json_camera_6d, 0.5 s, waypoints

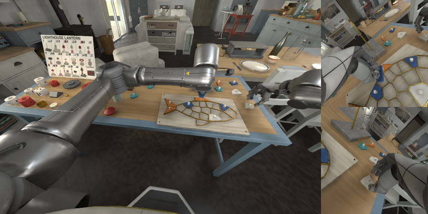R 528 -35 607, 1 65 76, -4 -76 65, 35, tips 14 25 134, 26 76 136, 6 76 135, -11 44 71. L 223 -86 568, 9 71 70, -33 68 -65, 2, tips 17 -39 134, 26 -57 135, 6 -56 135, -11 -46 60. Base. Head 7 45. Camera 444, 0 -70 -71
{"right": {"position": [0.528, -0.035, 0.607], "rotation": [-0.999, 0.039, -0.019, -0.042, -0.760, 0.649], "gripper": 0.035, "thumb": [0.014, 0.025, 0.134], "index": [0.026, 0.076, 0.136], "middle": [0.006, 0.076, 0.135], "ring": [-0.011, 0.044, 0.071]}, "left": {"position": [0.223, -0.086, 0.568], "rotation": [0.939, 0.168, -0.300, -0.330, 0.681, -0.654], "gripper": 0.002, "thumb": [0.017, -0.039, 0.134], "index": [0.026, -0.057, 0.135], "middle": [0.006, -0.056, 0.135], "ring": [-0.011, -0.046, 0.060]}, "base": [0.000, 0.000, 0.000], "head": [0.126, 0.792]}

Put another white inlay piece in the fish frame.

{"right": {"position": [0.528, -0.034, 0.608], "rotation": [-0.999, 0.040, -0.018, -0.042, -0.759, 0.649], "gripper": 0.035, "thumb": [0.015, 0.024, 0.135], "index": [0.026, 0.076, 0.136], "middle": [0.006, 0.076, 0.135], "ring": [-0.011, 0.044, 0.071]}, "left": {"position": [0.290, -0.054, 0.590], "rotation": [0.955, 0.123, -0.269, -0.277, 0.689, -0.670], "gripper": 0.000, "thumb": [0.015, -0.051, 0.130], "index": [0.024, -0.050, 0.132], "middle": [0.006, -0.052, 0.133], "ring": [-0.011, -0.045, 0.061]}, "base": [0.000, 0.000, 0.000], "head": [0.126, 0.792]}
